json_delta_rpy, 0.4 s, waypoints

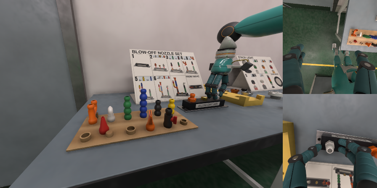R 481 -446 54, 0 0 -100, -18 98 0, 42, tips 0 -30 145, 12 29 146, -12 29 146. L 464 245 338, 0 0 -100, 0 -100 0, 126, tips 0 75 145, 12 -74 147, -12 -74 147. Base. Head -16 15. Camera 189 -25 161, 93 -26 -26, -27 -96 0

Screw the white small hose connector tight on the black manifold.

{"right": {"position": {"x": 0.2, "y": 0.1, "z": 0.7}, "rotation": {"roll": 0.0, "pitch": 0.0, "yaw": -0.2}, "grip": 0.27, "thumb": {"thumb_x": 0.0, "thumb_y": 4.0, "thumb_z": 0.0}, "index": {"index_x": 0.0, "index_y": -5.0, "index_z": 0.0}, "middle": {"middle_x": 0.0, "middle_y": -4.0, "middle_z": 0.0}}, "left": {"position": {"x": -0.1, "y": -0.2, "z": 0.2}}, "base": {"forward": 0.0, "left": -0.2, "turn_left": 0.0}, "head": {"pan": 0.1, "tilt": -0.3}}
